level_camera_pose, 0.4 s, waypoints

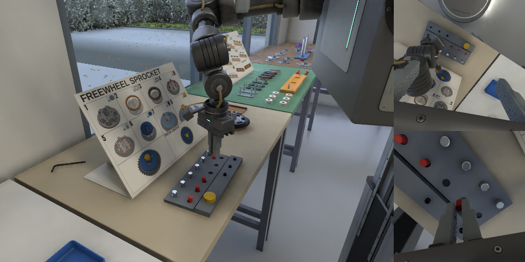R 51 410 674, 0 100 0, -58 0 82, 9. L 90 13 564, 0 100 0, -19 0 -98, 110. Base. Camera 1358, 0 45 89, 100 0 0
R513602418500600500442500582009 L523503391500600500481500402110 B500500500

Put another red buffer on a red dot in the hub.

R529600458500600500442500582000
